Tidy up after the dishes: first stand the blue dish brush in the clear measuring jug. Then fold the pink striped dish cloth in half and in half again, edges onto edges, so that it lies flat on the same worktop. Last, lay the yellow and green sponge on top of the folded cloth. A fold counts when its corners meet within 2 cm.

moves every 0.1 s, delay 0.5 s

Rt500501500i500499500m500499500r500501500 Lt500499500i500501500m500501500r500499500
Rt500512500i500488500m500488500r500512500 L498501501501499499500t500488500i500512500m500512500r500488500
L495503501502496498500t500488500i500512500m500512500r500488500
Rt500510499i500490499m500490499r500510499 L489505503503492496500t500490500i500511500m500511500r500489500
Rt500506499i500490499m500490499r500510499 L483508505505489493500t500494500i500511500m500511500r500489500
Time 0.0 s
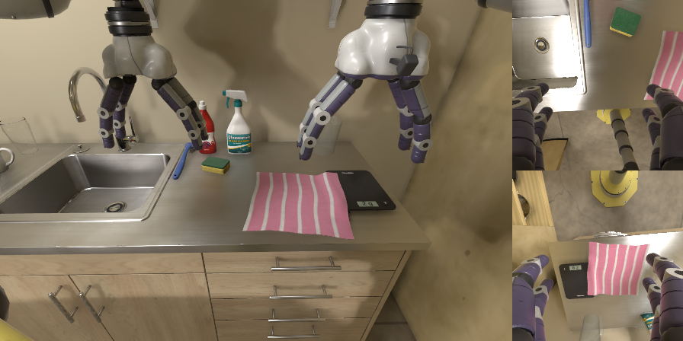C533 R555559368500600500400500504202t529383735i529616735m471616735r471384735e627496278 L433567395500600500600500496202t530617735i529383734m471383734r471617734e344487318

Rt500505500i500489500m500489500r500511500 L480511505506486491500t500495500i500511500m500511500r500489500
Rt500506500i500488500m500488500r500512500 L479512505507485491500t500495500i500511500m500511500r500489500
Rt500508500i500488500m500488500r500512500 L480511505508485491500t500493500i500511500m500511500r500489500
Rt500508500i500488500m500488500r500512500 L480510505508485491500t500492500i500511500m500511500r500489500
Rt500508500i500488500m500488500r500512500 L480511505507484491500t500492500i500511500m500511500r500489500
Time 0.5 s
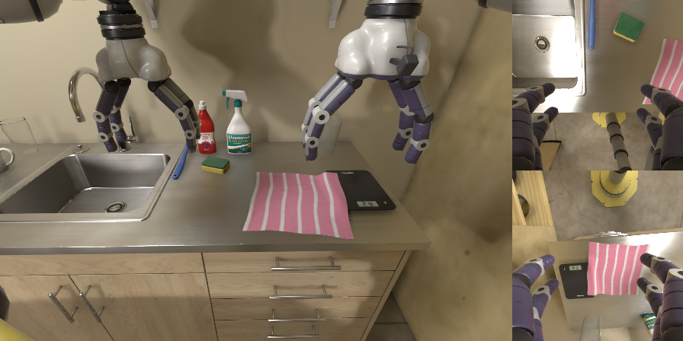C533 R555559368500600500400500504180t529397734i529602735m471602735r471398735e627497278 L429568397504600504600496505180t530603735i529398735m471398735r471602735e339489316

Rt500508500i500488500m500488500r500512500 L481511505507484491500t500491500i500511500m500511500r500489500
Rt500509500i500488500m500488500r500512500 L482511505507485491500t500491500i500511500m500511500r500488500e466547485
Rt500510500i500488500m500488500r500512500 L481511505507485491500t500491500i500512500m500512500r500488500e469553488
Rt500510500i500488500m500488500r500512500 L481511505507485492500t500491500i500512500m500512500r500488500e473556491
Rt500510500i500488500m500488500r500512500 L483511504507485492500t500490500i500512500m500512500r500488500e477561494
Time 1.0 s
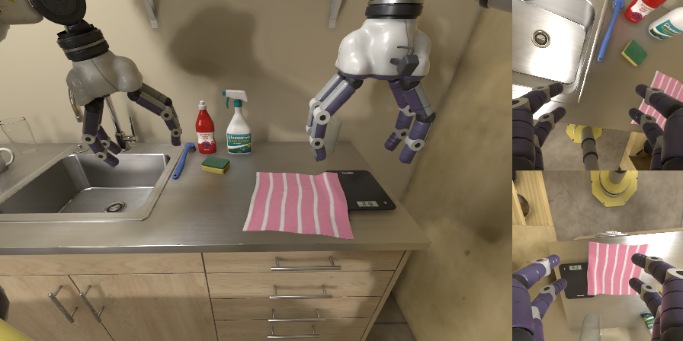C533 R555559368499600500400499504149t529409734i529583734m471583734r471417734e628497278 L419574400517596521592477531150t530592735i529416735m471416735r471584735e319503306

Rt500510500i500488500m500488500r500512500 L485509504507486493500t500490500i500512500m500512500r500488500e484563500
Rt500511500i500488500m500488500r500512500 L488508503505489495500t500491500i500512500m500512500r500488500
Rt500512500i500488500m500488500r500512500 L490508503504491496500t500489500i500512500m500512500r500488500
Rt500512500i500488500m500488500r500512500 L490507503504491496500t500489500i500512500m500512500r500488500
Rt500512500i500489500m500489500r500511500 L488508503504489496500t500488500i500505500m500505500r500495500e505554508
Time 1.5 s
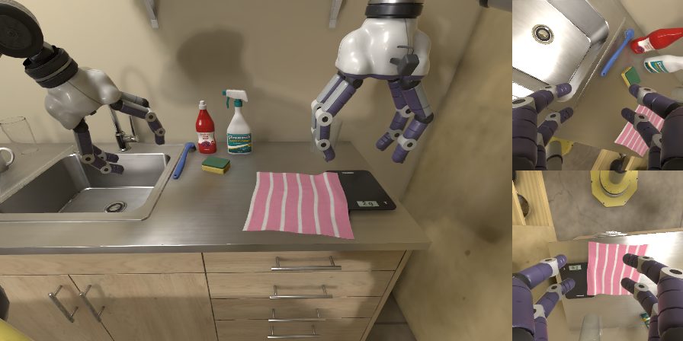C533 R555559368500600500400500504114t529425734i529564734m471564734r471436734e628497277 L410579404525588539574456551117t530577735i529434735m471434735r471566735e302530298

Rt500512500i500495500m500495500r500505500 L487510504504488496500t500488500i500506500m500506500r500494500e502538498
Rt500512500i500497500m500497500r500503500 L485509503504487495500t500488500e503538495
R500500500t500501500 L483511504505485494500t500498499i500504499m500504499r500496499
Rt500503499i500490498m500490498r500510498 L482513506506484493500t500492498i500514497m500514497r500486497
R500500500t500504500i500499500m500499500r500501500 L483512506506484493500t500497499i500503499m500503499r500497499
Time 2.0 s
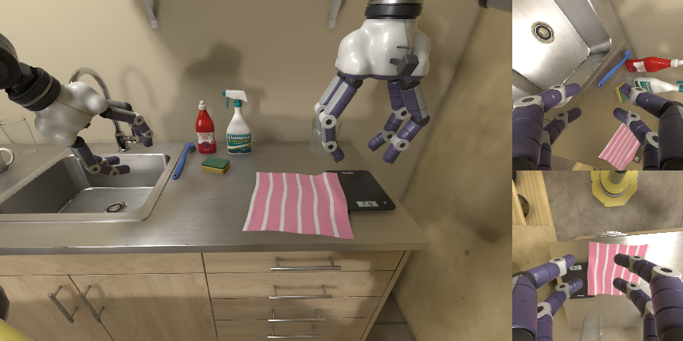C533 R555559368500600500400500504077t529443734i529545735m471545735r471455735e628496278 L404583406527580554556442559082t530559735i529452735m471452735r471547735e298573303

Rt500504500 L485511506505483493500t500489498i500511497m500511497r500489497
Rt500504501 L487511507504482493500t500501501i500496501m500496501r500505501
Rt500504499i500494499m500494499r500506499 L489510508503482493500t500500501i500493502m500493502r500507502
Rt500502500i500501500m500501500r500499500 L492509509501482493500
L497508510499482493500i500496501m500496501e503490513
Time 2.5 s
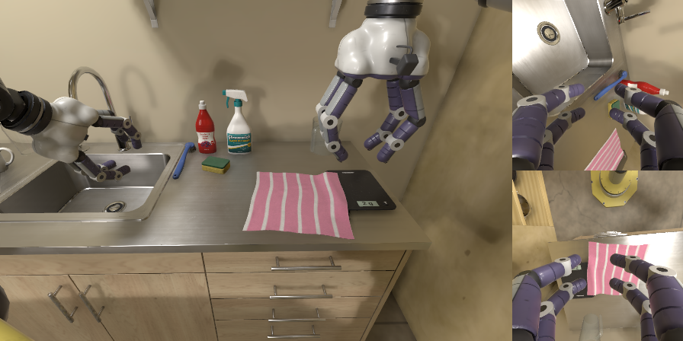C533 R554559368500600500400500504057t529454734i529537734m471537734r471463734e627496278 L396588409522571567531429564057t530545734i529463733m471463733r471537733e302601302

L502505511497482493500e500475519
L504503511496484494500e497463520
L503501508496489496500
L504501506496493497500
L505500506496494497500
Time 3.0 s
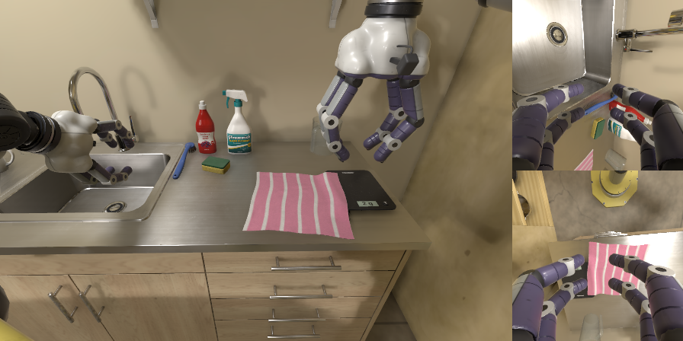C533 R555559368500600500400500504052t529460734i529537734m471537734r471463734e627496278 L389592414508564576498423564059t530543734i529458735m471458735r471542734e306614300

L505500506496494497500
L505500505496495497500e504483513
L506500504496496497500e504486512
L505499504496495497500e508495515
L505499504497496497500
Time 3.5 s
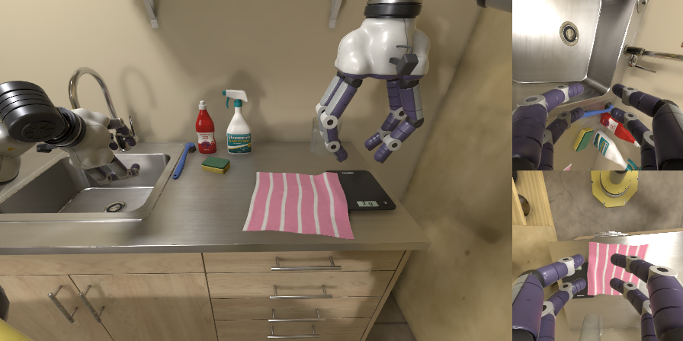C533 R555559368500600500400500504055t529460734i529540734m471540734r471460734e627496278 L391594419496568573475429566059t530542734i529458735m471458735r471542735e305598308

L506500505497496498500
L506500505496495498500
L508499506495493497500
L512498508493492496500
L515498510491490496500e534503537
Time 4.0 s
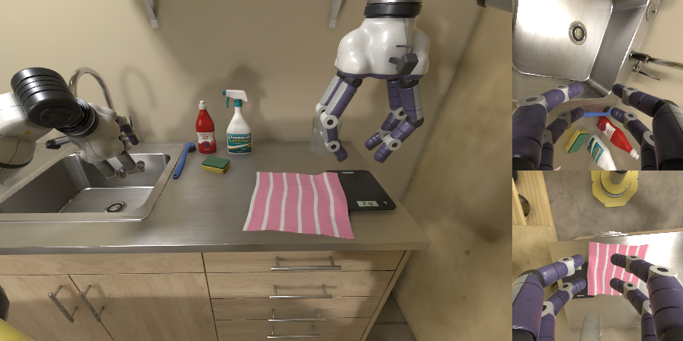C533 R555559368500600500400500504055t529460734i529540734m471540734r471460734e627496278 L393594421493574567464435567059t530542734i529458735m471458735r471542735e307590316

L515498510491490497500e524486530
L513497508493491497500e513474520
L511497507494492497500e509472515
L511498508493493496500e507473512
L512499509492492495500e508471512
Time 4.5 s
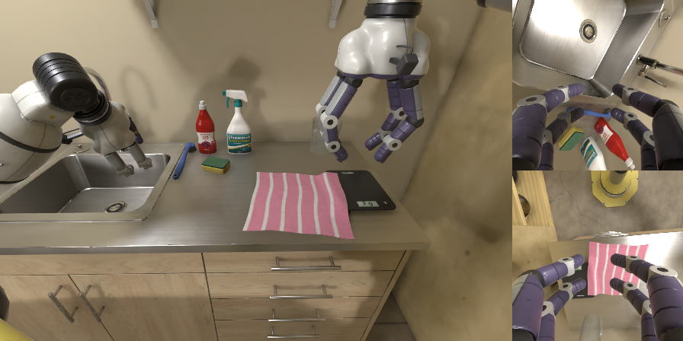C533 R555559368500600500400500504055t529460734i529540734m471540734r471460734e627496278 L398594424491581559452445568059t530542734i529458735m471458735r471542735e319597330

L513499509492491494500e508472511
L515499510491490494500e512473513
L517500512490489493500e515473514
L519501514489488493500e518475515
L520503515489487493500e521479516
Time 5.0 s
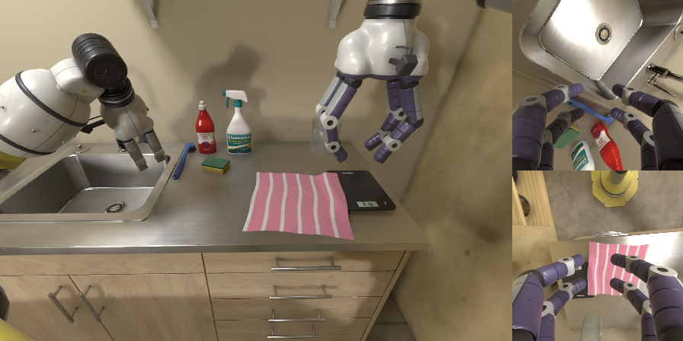C533 R555559368500600500400500504055t529460734i529540734m471540734r471460734e627497278 L404594428487589544438458566059t530542734i529458735m471458735r471542735e329585342

L521509514489487493500e521484515
Re501499500 L520516514489487493500e518487511
Re501499500 L518523514491488493500e512487507
L514530511493490494500e506491503
Re501501500 L510528507496493496500e501493500
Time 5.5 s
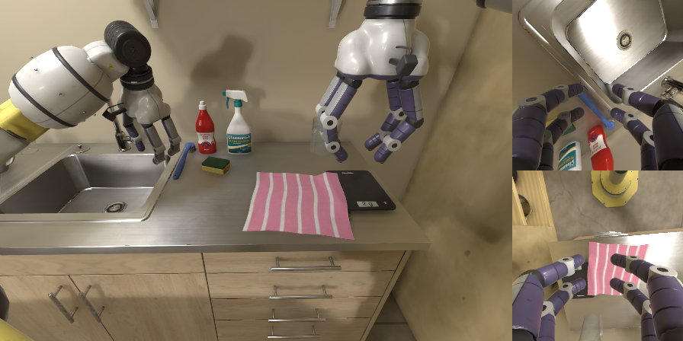C533 R555559368500600500400500504055t529460734i529540734m471540734r471460734e627496278 L413594433490597522420479557059t530542734i529458735m471458735r471543735e338570351

L506520504498496497500e497496498
L504508503e495496497
L501504500501500499500
L500502500501500499500
hold
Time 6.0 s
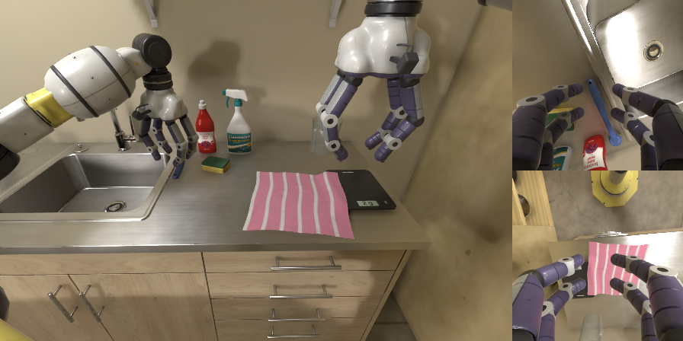C533 R555558368500600500400500504055t529460734i529540734m471540734r471460734e627496278 L423605439498600501408497539059t530542734i529458735m471458735r471543735e348561357

hold
L500500501500499500500t500489500i500511500m500511500r500489500
L500501502500496501500t500497500i500505499m500505499r500495499
L501503503500491501500t500498500i500504500m500504500r500496500
L501503504500487502500t500499500i500502500m500502500r500498500
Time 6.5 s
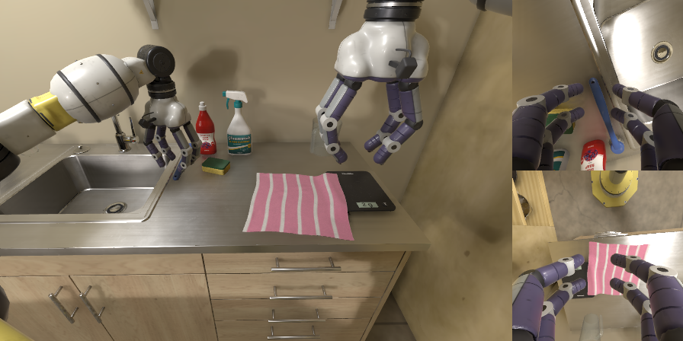C533 R555560368500600500400500504055t529460734i529540734m471540734r471460734e628497278 L424611440500600500407500537059t530542734i529458735m471458735r471543735e348562357

L501505505501484503500t500492499i500510498m500510498r500490498
L502507507501482503500t500496500i500504500m500504500r500496500
L501511506501485502500t500499500i500503500m500503500r500497500
L501516504500491501500t500494499i500509498m500509498r500491498
L500518501500495501500t500498500i500502500m500502500r500498500
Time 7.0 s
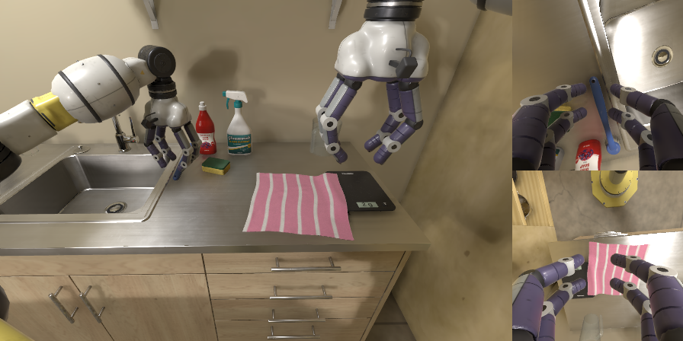C533 R555560368500600500400500504055t529460734i529540734m471540734r471460734e628497278 L424611441499600500404499528048t530538734i529464734m471464734r471536734e349562358

L500514500t500501501i500497501m500497501r500503501
L500508500501500500500
L500504500i500496501m500496501r500504501
Lm500497501
Li500497501m500497501r500503501
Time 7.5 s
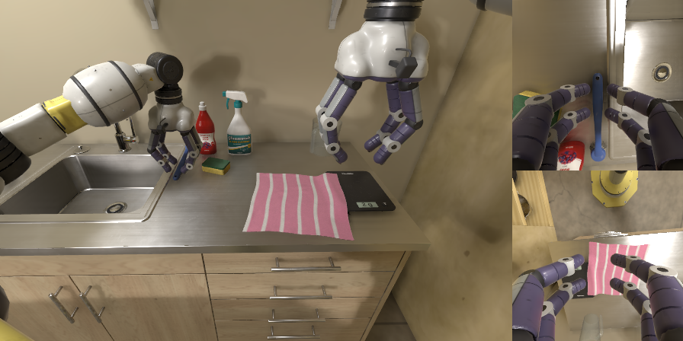C533 R555560368500600500400500504055t529460734i529540734m471540734r471460734e628497278 L425617444495600499400495503030t530529733i529474733m471474733r471526733e352563360

Li500496501
Lm500496501r500504501
Lt500501500i500496501
Lt500495500i500503501m500503501r500497501
L500502500t500495500
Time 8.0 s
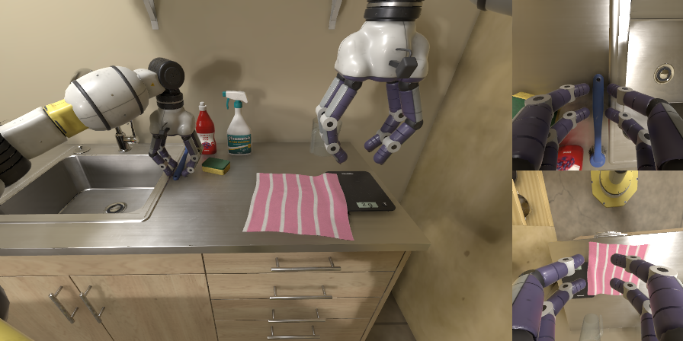C533 R555560368500600500400500504055t529460734i529540734m471540734r471460734e628497278 L425620444495600500400495502035t530531734i529470734m471470734r471530734e352565360

Lt500495500i500504500m500505500r500495500
Lt500495500i500506500m500506500r500494500
L499502501t500495500i500505500m500506500r500494500
L499501501t500495500i500505500m500505500r500494500
L500501500t500495500i500505500m500506500r500494500
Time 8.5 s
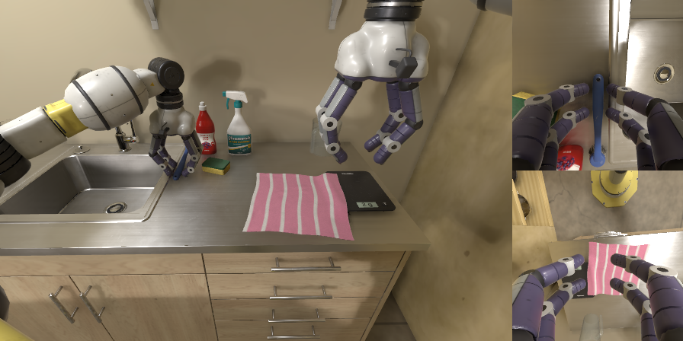C533 R555560368500600500400500504055t529460734i529540734m471540734r471460734e628497278 L425619444495600500400495502033t530529734i529470735m471470735r471531735e351565360

Lt500500499i500501499m500502499r500498499
Lt500495497i500509496m500509496r500491496
Lt500490496i500516494m500516493r500483493
Lt500486495i500520492m500521492r500478491
L500501500
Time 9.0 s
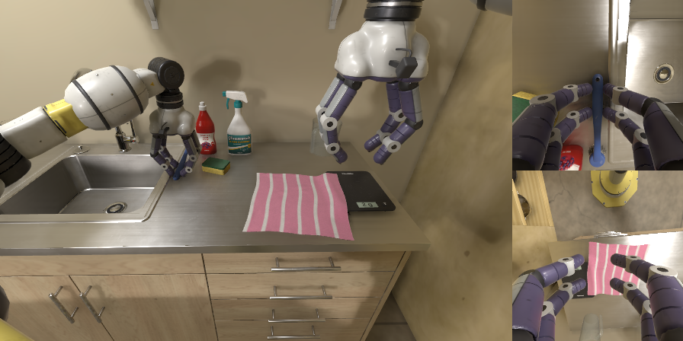C533 R555560368500600500400500504055t529460734i529540734m471540734r471460734e628497278 L425619444495600500400495502020t530522735i529476735m471477735r471523735e352565360

hold
hold
hold
hold
hold
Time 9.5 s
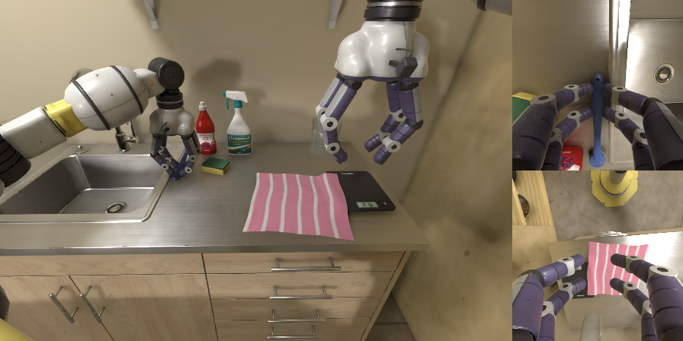C533 R555560368500600500400500504055t529460734i529540734m471540734r471460734e628497278 L425620444495600500400495502016t530520734i529479734m471479734r471522734e352565359

hold
R500501498 L499497494
R501503496 L497491487500502501500e492492495
R501504493e505502496 L495481475501504503500e485481491
R502506489 L494472465500505504500e483473488
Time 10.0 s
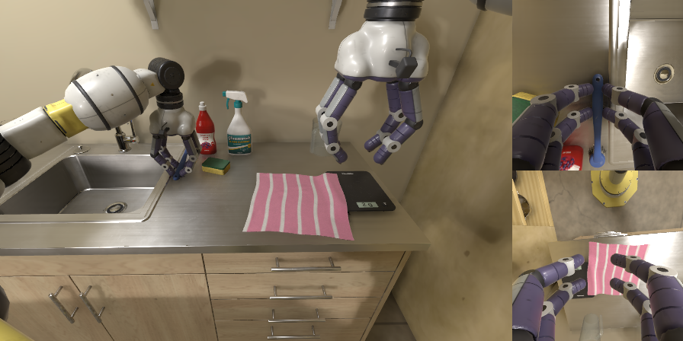C533 R555560368500600500400500504055t529460734i529540734m471540734r471460734e628497278 L425620444495600500400495502016t530520734i529479734m471479734r471522734e352565360

R502506486 L496464461500506505500e487473490
R502512481 L500465461499508506500e494481494
R503513481 L512467472498511508500e511481504
R503514480 L522470482497513510500e527475512
R504514479 L531472491497514512500e540461515
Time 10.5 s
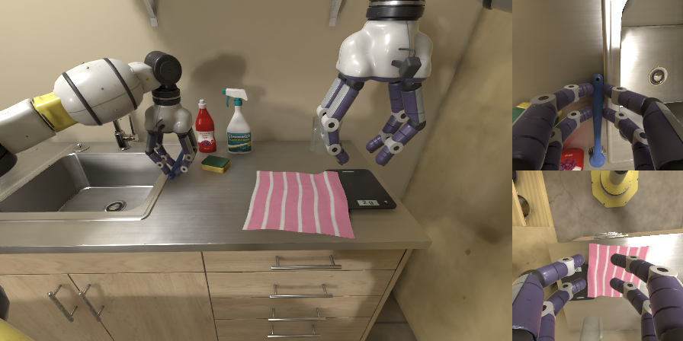C533 R555560366500600500400500504055t529460734i529540734m471540734r471460734e629497276 L423613436491600501401491506016t530520734i529479734m471479734r471522734e348560357

R504515477 L535473497498515513500e546452513
R504515475 L536474499499515513500e548452510
R503515475 L536475500500515512500e548455507
R503515475 L535477500501515512500e546458503
R503515475 L535478500501516512500e545461500
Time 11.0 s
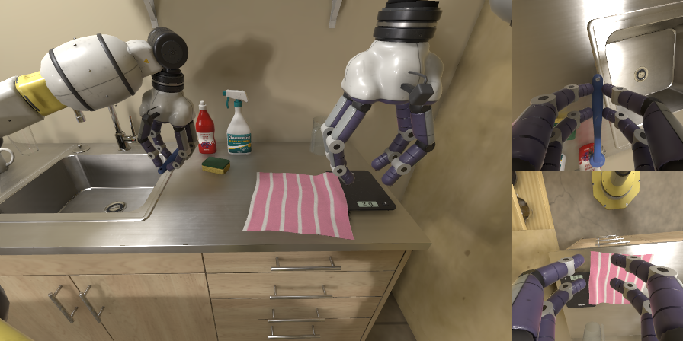C533 R556567356500600501400500504055t529460734i529540734m471540734r471460734e637497272 L428597421479598504406478524016t530520734i529479734m471479734r471522734e348548356

R504515478 L534478499501516512500e544464498
R503513481 L533478500501515511500e543461493
R502510484 L532479500501515511500e543458488
R502508486 L532479499501516511500e543457483
R502505491 L533479499501516511500e543458480
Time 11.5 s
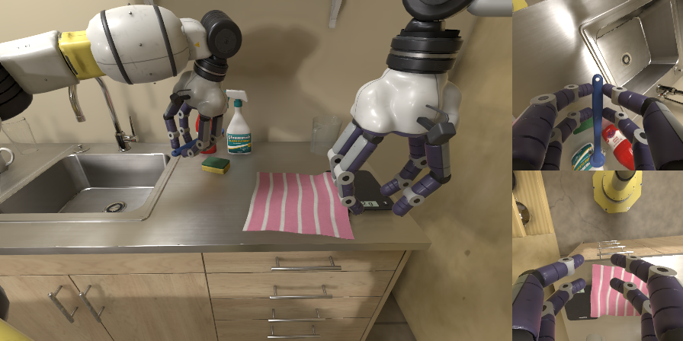C533 R558575343500600501400500504055t529460734i529540734m471540734r471460734e646497266 L445584421458590512424458550016t530520734i529479734m471479734r471522734e373524360

R501504494 L532479499501516510500e543460477
L533478500501516510500e540468479
L532479500501516510500e534481485
L532480501501516511500
L532481503502516511500
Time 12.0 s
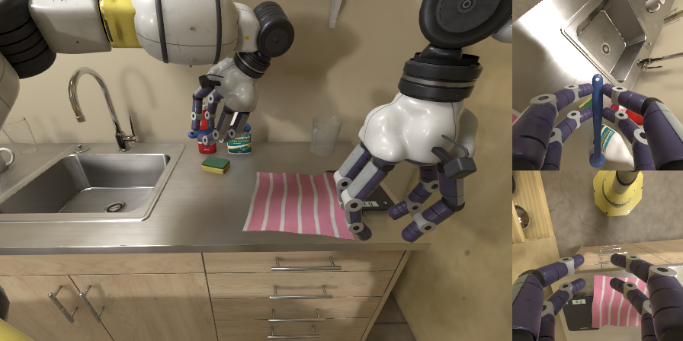C533 R560582334500600501400500504055t529460734i529540734m471540734r471460734e653499262 L462572422444579525452444568016t530520734i529479734m471479734r471522734e398503356

L534481504501516511500
L534482505501516511500
L534483508501516511500
L535483511502516511500
L536484513502517511500
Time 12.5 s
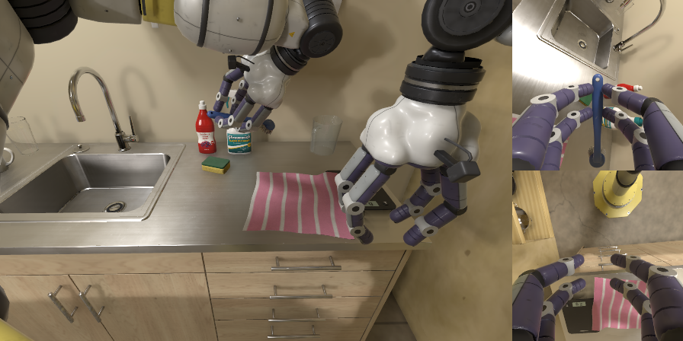C533 R560582333500600500400500504055t529460734i529540734m471540734r471460734e653499261 L479560423438567542487438578016t530520734i529479734m471479734r471522734e420489348

L537485515501517512500
L535487518501516511500
L536488521502517511500
L536490524502517511500
L536491525501517511500
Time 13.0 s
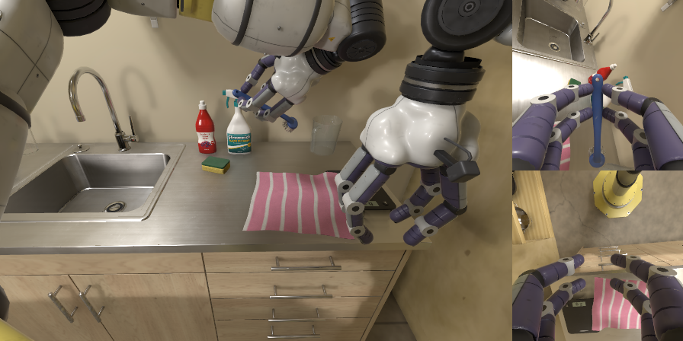C533 R560582333500600500400500504055t529460734i529540734m471540734r471460734e653499261 L498549429440553560523440576016t530520734i529479734m471479734r471522734e436486343

L536493529501518511500
L535494531502518510500
L535496534502518510500
L535497536502518511500
L535498537501518511500
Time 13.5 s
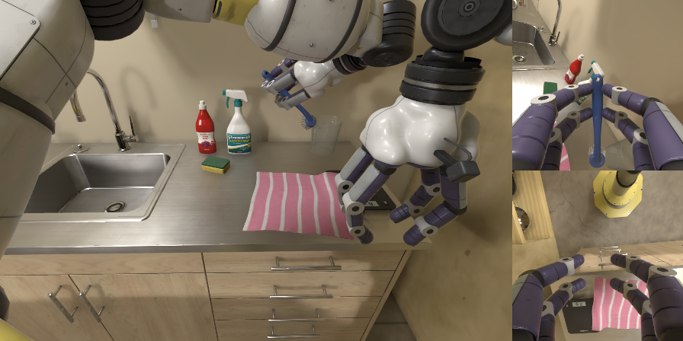C533 R560582333500600500400500504055t529460734i529540734m471540734r471460734e653499261 L518542440449541575556449566016t530520734i529479734m471479734r471522734e450487340

L534497537501518510500
L534497536502518510500e498518515
L535497537502519510500e496521518
L535498540502519511500
L535497539502519511500
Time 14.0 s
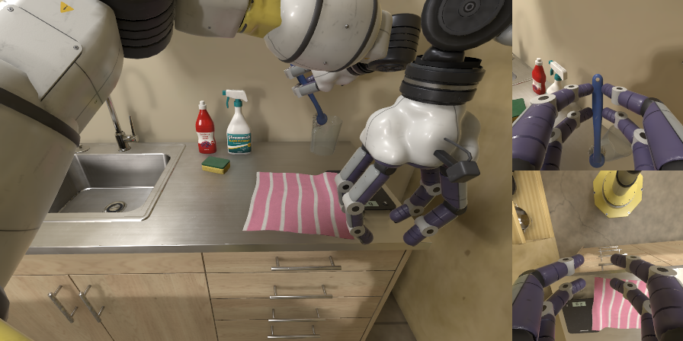C533 R560582333500600500400500504055t529460734i529540734m471540734r471460734e653499261 L537539459464532588582465546016t530520734i529479734m471479734r471522734e459493340

L535496537502518510500
L533496536502517509500
L527498530502514507500
L517499521502510504500
L508498511502507501500
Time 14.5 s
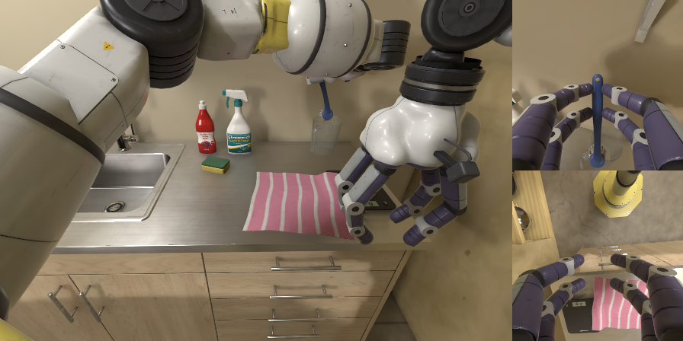C533 R560582333500600500400500504055t529460734i529540734m471540734r471460734e653499261 L557537479485528595597486520016t530520734i529479734m471479734r471522734e464504345

hold
L500500502501502499500
L500501501
hold
hold
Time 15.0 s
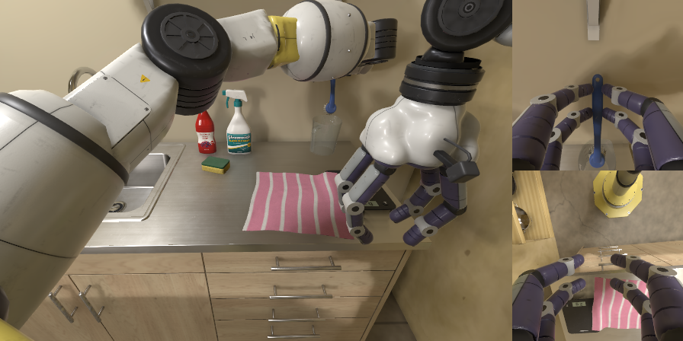C533 R560582333500600500400500504055t529460734i529540734m471540734r471460734e653499261 L571535494501527596600501499016t530520734i529479734m471479734r471522734e472515347

L499504501
L500508501
L500516501
L500523501
L499530501
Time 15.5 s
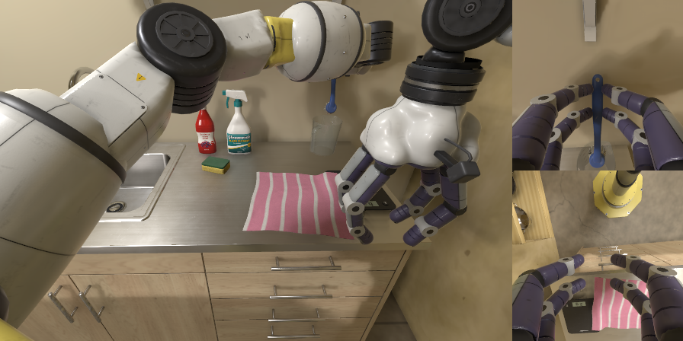C533 R560582333500600500400500504055t529460734i529540734m471540734r471460734e653499261 L572535494504526597600500496016t530520734i529479734m471479734r471522734e471515348

L500534501e495517511
L500538501e495520512
L500543501
L500541501
L500539499
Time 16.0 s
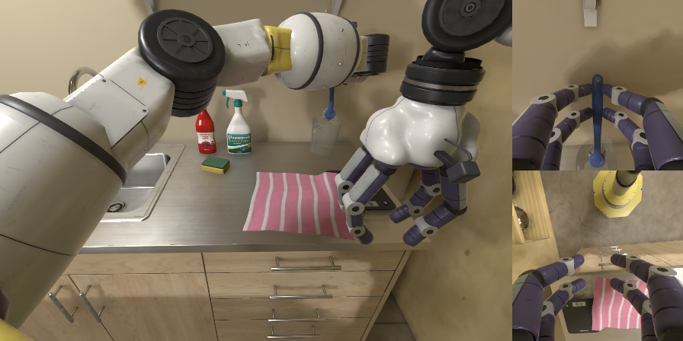C533 R560582333500600500400500504055t529460734i529540734m471540734r471460734e653499261 L572543495504526597600500496016t530520734i529479734m471479734r471522734e470517350

L500533499
L500525500
L500518500
L500513500
L500509500
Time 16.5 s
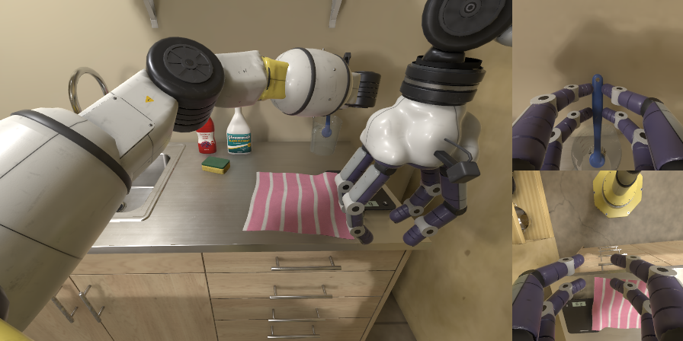C533 R560582333500600500400500504055t529460734i529540734m471540734r471460734e653499261 L572564495504525597600500496016t530520734i529479734m471479734r471522734e468525355

L500505500t500491497i500514495m500515494r500484494
Lt500497499i500505498m500505498r500494498
Lt500501500i500499500m500499500r500501500
Lt500503500i500497500m500497500r500503500
Lt500505500i500495500m500496500r500505500
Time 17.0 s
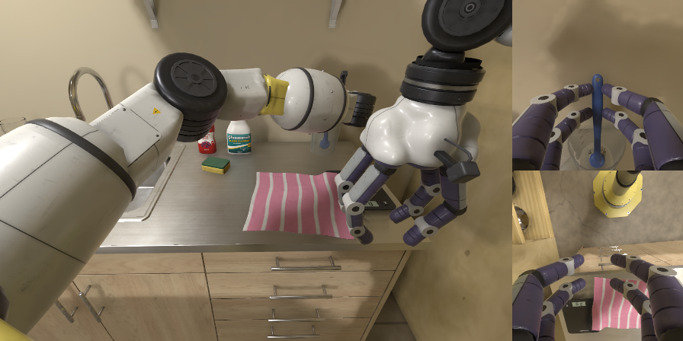C533 R560582333500600500400500504055t529460734i529540734m471540734r471460734e653499261 L572576495504525597600500496016t530520734i529479734m471479734r471522734e468531357

Lt500512500i500488500m500489500r500512500
Lt500510500i500491500m500491500r500509500
hold
hold
hold
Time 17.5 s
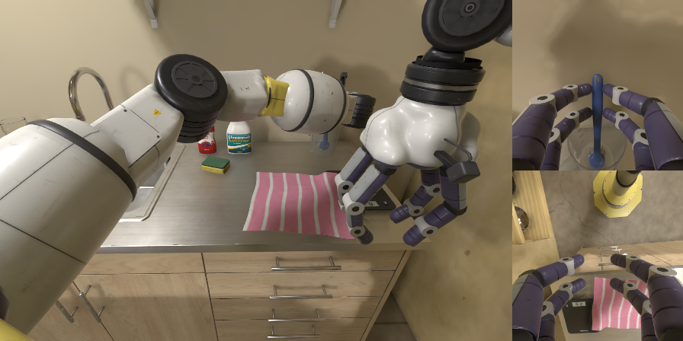C533 R560582333500600500400500504055t529460734i529540734m471540734r471460734e653499261 L572576495504526597600500496021t530523734i529476734m471476734r471524735e468532357

hold
hold
L499498495t500507501i500493501m500493500r500506500
L499495489
L499489479t500505500m500495500r500505500
